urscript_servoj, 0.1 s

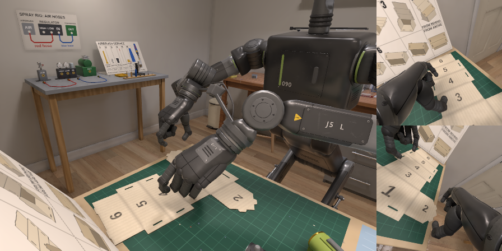R joints 61 36 -53 115 34 -95 57, 516 -137 38, 0 0 -100, 100 0 0, 37, tips 15 11 112, 15 82 113, 6 44 74, -10 41 66, -21 39 60. L joints 80 30 -74 87 55 -57 67, 626 42 46, -1 -42 -91, -100 1 1, 39, tips 15 -10 116, 15 -84 116, 6 -44 74, -10 -40 66, -21 -39 60. Torso joints 205. Base. Camera 864 348 339, -59 -72 -38, -78 62 3
servoj([1.0615, 0.6198, -0.9270, 2.0112, 0.5969, -1.6503, 0.9982]) # right
rq_move(158) # right
set_thumb([0.015, 0.011, 0.112]) # right
set_index([0.015, 0.082, 0.113]) # right
set_middle([0.006, 0.044, 0.074]) # right
set_ring([-0.010, 0.041, 0.066]) # right
set_little([-0.021, 0.039, 0.060]) # right
servoj([1.3918, 0.5229, -1.2903, 1.5183, 0.9512, -0.9955, 1.1665]) # left
rq_move(151) # left
set_thumb([0.015, -0.010, 0.116]) # left
set_index([0.015, -0.084, 0.116]) # left
set_middle([0.006, -0.044, 0.074]) # left
set_ring([-0.010, -0.040, 0.066]) # left
set_little([-0.021, -0.039, 0.060]) # left
set_torso([0.205])
set_base([0.000, 0.000, 0.0000])

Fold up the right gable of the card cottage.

servoj([1.0591, 0.6203, -0.9281, 2.0112, 0.5944, -1.6475, 0.9992]) # right
rq_move(157) # right
set_thumb([0.014, 0.011, 0.112]) # right
set_index([0.015, 0.083, 0.114]) # right
set_middle([0.006, 0.043, 0.075]) # right
set_ring([-0.010, 0.041, 0.067]) # right
servoj([1.3700, 0.5212, -1.2925, 1.5113, 0.9250, -0.9698, 1.1809]) # left
set_middle([0.006, -0.043, 0.075]) # left
set_ring([-0.010, -0.040, 0.067]) # left
